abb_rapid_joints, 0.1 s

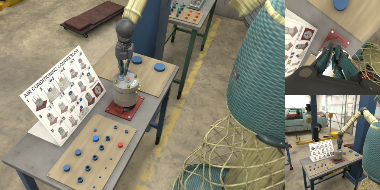R joints 127 36 26 117 105 43 152, 644 -244 193, 1 1 -100, -100 8 -1, 8. Torso joints 831. Camera 567 762 991, -2 -72 -69, -100 -4 7
MoveAbsJ [127.3,36.0,25.9,117.5,104.8,42.9,152.2], vmax, fine, tool0;
g_MoveTo 8.0;
Set_torso [831.2];

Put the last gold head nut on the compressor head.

MoveAbsJ [126.7,37.7,27.3,117.7,103.3,44.1,137.2], vmax, fine, tool0;
g_MoveTo 18.1;
